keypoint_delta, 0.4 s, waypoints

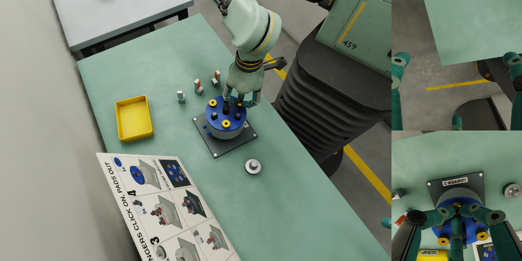R 92 551 356, 0 100 -1, -24 -1 -97, 9, tips 0 -11 145, 12 7 146, -11 6 146. L 387 472 -29, 0 100 0, -73 0 69, 142, tips 0 82 147, 71 -41 147, -71 -41 147. Base. Camera 689, -6 90 43, 100 6 0

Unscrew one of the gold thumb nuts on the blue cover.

R500499501503500488495501511t500496500i500500499m500500499 L499500500501501500501500500 B500500500
